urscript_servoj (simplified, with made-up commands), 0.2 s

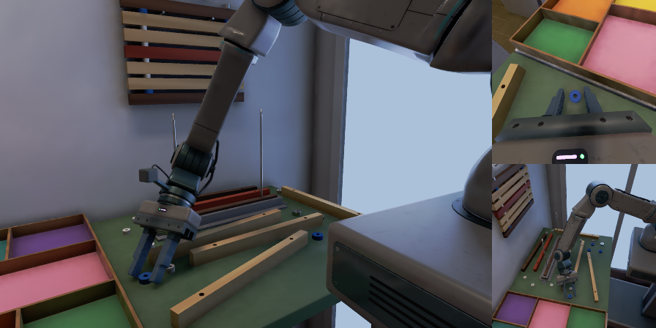R joints -21 61 12 95 49 43 39, 427 386 16, -39 54 -74, 81 59 0, 38. Torso joints 580. Base. Camera -103 461 315, 87 -45 -21, -46 -89 -1
servoj([-0.3730, 1.0658, 0.2099, 1.6661, 0.8596, 0.7434, 0.6873])
rq_move(168)
set_torso([0.580])
set_base([0.000, 0.000, 0.0000])

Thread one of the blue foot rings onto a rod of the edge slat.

servoj([-0.3737, 1.0664, 0.2095, 1.6652, 0.8592, 0.7437, 0.6882])
rq_move(212)
set_base([0.000, 0.000, -0.0004])
